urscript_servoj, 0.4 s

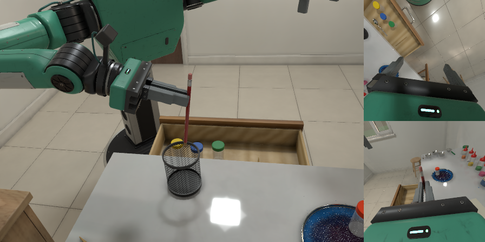R joints 101 63 -96 107 -71 21 -14, 684 -212 345, 63 71 -31, 74 -67 0, 6. L joints 108 28 -76 70 -82 115 -134, 664 198 424, 0 0 -100, 0 100 0, 110. Torso joints 453. Camera 1054 -437 616, -69 40 -60, 56 82 -9
servoj([1.7676, 1.1014, -1.6815, 1.8592, -1.2341, 0.3598, -0.2455]) # right
rq_move(241) # right
servoj([1.8766, 0.4953, -1.3339, 1.2286, -1.4312, 2.0151, -2.3432]) # left
rq_move(0) # left
set_torso([0.453])

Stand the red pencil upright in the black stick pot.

servoj([1.6774, 1.0934, -1.7304, 1.8648, -1.2488, 0.2459, -0.3089]) # right
rq_move(255) # right
servoj([1.8754, 0.4964, -1.3339, 1.2306, -1.4314, 2.0140, -2.3427]) # left
set_torso([0.454])
